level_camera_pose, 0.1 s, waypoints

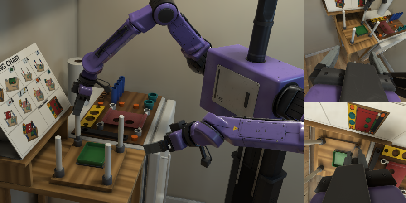R -251 701 1302, -30 95 -7, -23 0 97, 20. L 68 595 940, -61 57 55, 67 0 75, 94. Base. Camera 1735, 3 44 90, 100 -7 0
R437675576470595493477500597020 L517649485439557555567500575094 B500500500

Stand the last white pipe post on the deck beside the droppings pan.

R437676576470595493478500598000 L517649485439557554566500575094
